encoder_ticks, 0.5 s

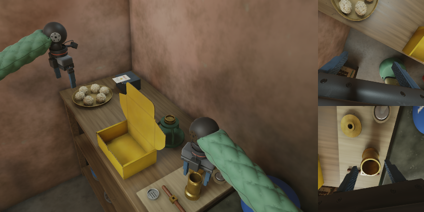R joints 83 36 -78 111 87 -99 -115, 705 -67 111, 0 0 -100, 15 -99 0, 66. L joints 59 77 -35 106 90 -115 26, 641 602 248, 0 0 -100, 0 -100 0, 110. Torso joints 529. Base. Camera 208 -312 804, 61 52 -59, 66 -75 3
2987,2461,1161,3312,3035,921,742,66,2718,2921,1648,3256,3070,739,2344,110,529,0,0,2048

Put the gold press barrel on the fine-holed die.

2955,2464,1133,3313,2995,956,737,66,2717,2922,1648,3257,3070,740,2344,110,530,0,0,2048
